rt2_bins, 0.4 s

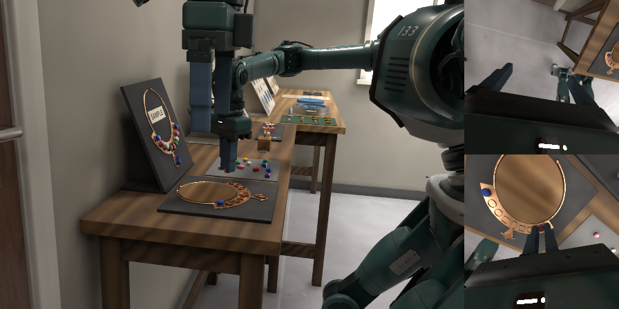R 465 -6 62, -1 -1 -100, 72 -69 0, 13. L 412 435 263, 0 0 -100, 0 -100 0, 110. Base. Camera 309 927 349, 15 -95 -26, -99 -17 4

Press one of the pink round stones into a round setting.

0 114 191 120 128 128 128 238 128 128 128 128 128 128 0 128 128 128
